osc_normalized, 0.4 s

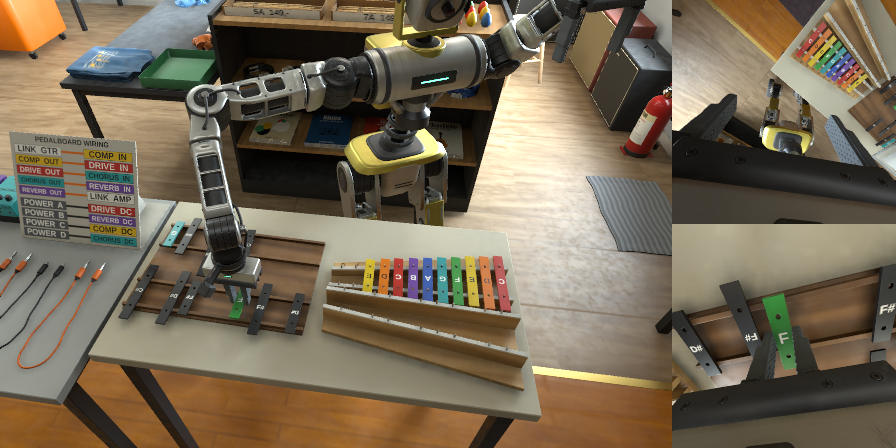R 324 -553 46, 0 0 -100, -49 -87 0, 21. L 385 121 537, 0 0 -100, 0 -100 0, 110. Base. Camera 944 -542 852, -67 24 -70, 34 94 0

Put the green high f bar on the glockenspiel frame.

[0.038, 0.302, 0.361, 0.001, 0.003, 0.007, 0.99, 0.000, 0.000, 0.000, 0.000, 0.000, 0.000, -1.00, 0.000, 0.000, 0.000]
